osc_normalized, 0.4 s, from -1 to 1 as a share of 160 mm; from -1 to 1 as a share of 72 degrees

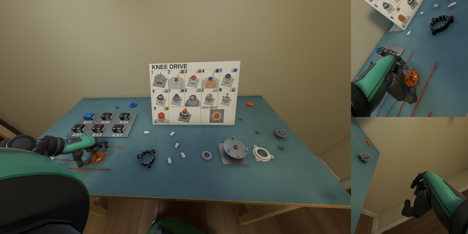R 454 -438 132, 61 -34 -71, 79 23 57, 22, tips 17 21 107, 17 73 108, 6 44 75, -10 40 66, -22 39 59. L 235 447 15, 0 -1 -100, -97 26 0, 35, tips 15 -12 111, 15 -82 113, 6 -43 74, -10 -40 66, -21 -40 60. Base. Head 22 36. Camera 136 33 450, 67 30 -68, 37 -93 -5

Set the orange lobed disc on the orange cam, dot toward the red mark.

[0.000, 0.000, 0.000, 0.000, 0.000, 0.000, 0.54, 0.000, 0.000, 0.000, 0.000, 0.000, 0.000, 0.000, 0.000, 0.000, 0.000, 0.000, 0.000, 0.000, 0.000, 0.000, -0.001, 0.000, -0.057, 0.000, 0.000, 0.000, 0.26, 0.000, 0.000, 0.000, 0.000, 0.000, 0.000, 0.000, 0.000, 0.000, 0.000, 0.000, 0.000, 0.000, 0.000, 0.000, 0.000, 0.000, 0.000, 0.000, 0.000]
